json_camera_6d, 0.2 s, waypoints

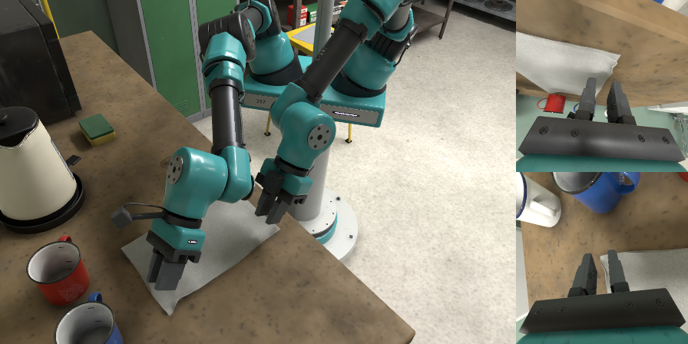R -163 183 709, -30 95 6, -64 -25 73, 20. L 22 84 834, -39 87 29, 70 49 -53, 20. Camera 679, 0 -74 -68
{"right": {"position": [-0.163, 0.183, 0.709], "rotation": [-0.708, -0.187, -0.681, -0.638, -0.247, 0.730], "gripper": 0.020}, "left": {"position": [0.022, 0.084, 0.834], "rotation": [0.602, -0.003, 0.798, 0.699, 0.485, -0.525], "gripper": 0.020}}

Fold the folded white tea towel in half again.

{"right": {"position": [-0.158, 0.136, 0.690], "rotation": [-0.788, -0.162, -0.594, -0.550, -0.249, 0.797], "gripper": 0.023}, "left": {"position": [0.023, 0.071, 0.823], "rotation": [0.539, -0.092, 0.837, 0.766, 0.466, -0.442], "gripper": 0.023}}
